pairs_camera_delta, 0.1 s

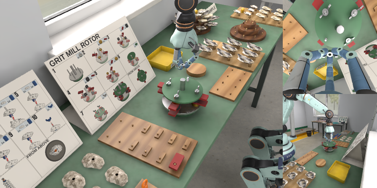R 156 -112 963, 6 76 64, -97 -9 21, 13, tips 0 -14 146, 12 6 146, -14 8 147. Base. Camera 1441, -6 -76 -65

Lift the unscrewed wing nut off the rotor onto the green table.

position x=-14 y=-7 z=+9 rotation rx=-1.2 ry=-16.0 rz=-13.6 grip=-13 thumb thumb_x=+0 thumb_y=+5 thumb_z=-2 index index_x=-8 index_y=-3 index_z=-4 middle middle_x=+9 middle_y=-5 middle_z=-5 | base forward=+0 left=+0 turn_left=+0.0
